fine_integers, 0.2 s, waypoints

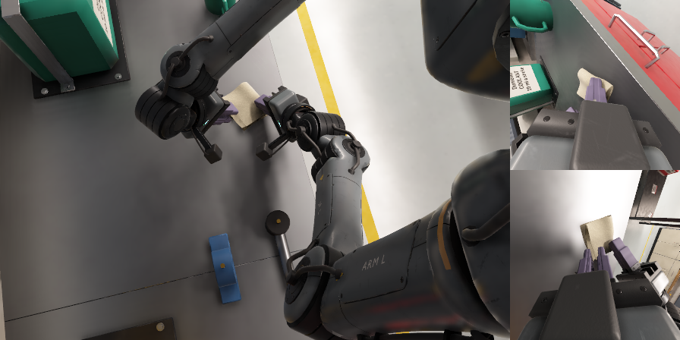R 286 -59 49, -45 -38 -81, -62 -53 58, 13. L 213 -98 22, 48 -57 -67, -43 51 -74, 0. Base. Camera 228 302 875, -1 -28 -96, -100 -4 2
28567,-5906,4878,23187,-10687,-3469,1264,21283,-9817,2218,-9060,24770,-11040,0,0,0,0

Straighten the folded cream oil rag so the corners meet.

29282,-5311,6215,23628,-10890,-3240,1264,21274,-9820,2203,-9063,24773,-11036,0,-6,16,0
